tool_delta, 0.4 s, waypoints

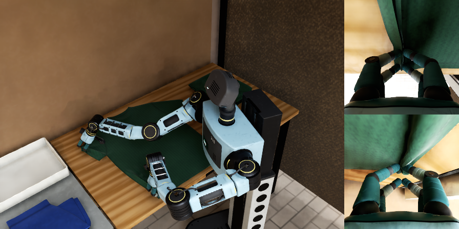R -551 1340 1382, -51 85 13, -25 -1 -97, 2, tips 18 -10 129, 19 8 128, -19 7 128, -19 -7 129. L -127 1349 1058, 0 100 0, 78 0 63, 1, tips 19 10 129, 19 -7 128, -19 -9 129, -19 9 128. Base. Camera 1364, -3 64 77, 100 4 0

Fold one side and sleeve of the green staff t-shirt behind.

R500494501500500500498t501520490i500472483m500473483r500527483 L500505502500500500499t500478488i500531480m500532478r500467478 B500500500
